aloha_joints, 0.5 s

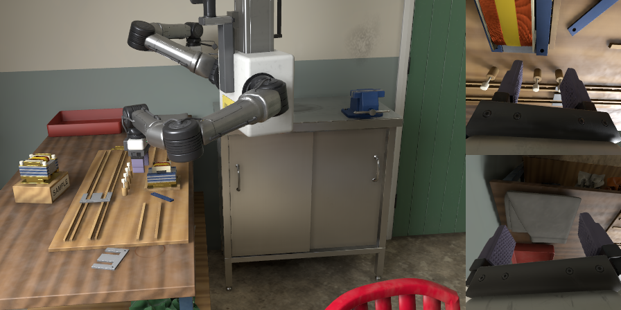R joints 115 29 69 119 67 86 29, 48 -623 283, 0 0 -100, 0 100 0, 94. L joints 82 31 -89 113 82 -90 59, 448 79 100, 0 0 -100, 39 92 0, 56. Torso joints 305. Base. Camera 682 1652 703, -32 -88 -35, -94 35 -2
[1.431, 0.533, -1.549, 1.977, 1.438, -1.573, 1.038, 0.60, 2.011, 0.503, 1.210, 2.080, 1.171, 1.500, 0.503, 1.00, 0.305, 0.000, 0.000, 0.000]

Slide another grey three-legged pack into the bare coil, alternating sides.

[1.506, 0.544, -1.538, 1.899, 1.517, -1.586, 0.164, 0.83, 2.010, 0.503, 1.211, 2.081, 1.172, 1.500, 0.503, 1.00, 0.305, 0.000, 0.000, 0.000]
